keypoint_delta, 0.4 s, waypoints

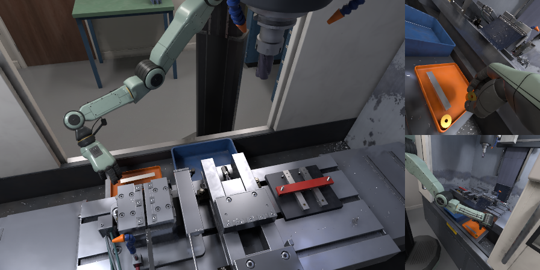R -347 887 606, 7 99 -8, 68 -11 -72, 21, tips 20 36 148, 31 76 149, 8 76 149, -13 52 67. Base. Camera 1730, 1 73 69, 100 -2 0

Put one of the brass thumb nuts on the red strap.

R633424539503495450482493472t500509498i499495499m501495498r500499500
